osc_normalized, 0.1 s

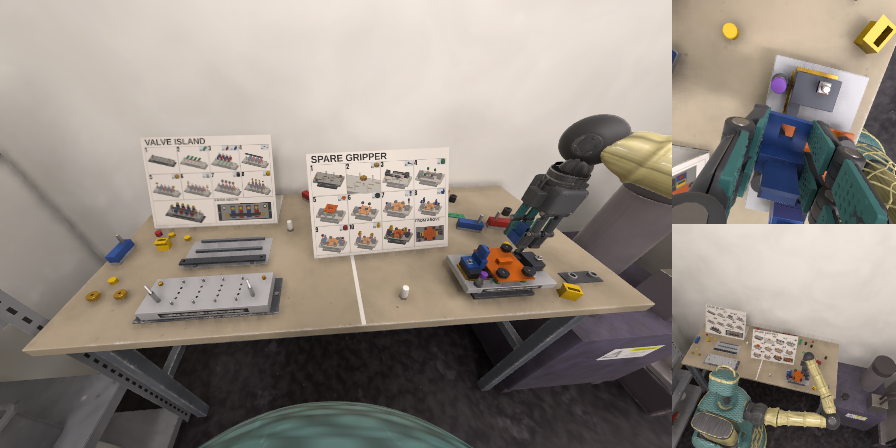R 555 -457 134, 1 1 -100, -100 -2 -1, 36. Base. Camera 136 0 502, 78 1 -63, 1 -100 0

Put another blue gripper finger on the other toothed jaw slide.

[-0.042, -0.071, -0.019, 0.000, 0.003, 0.021, 0.54, 0.000, 0.000, 0.000]
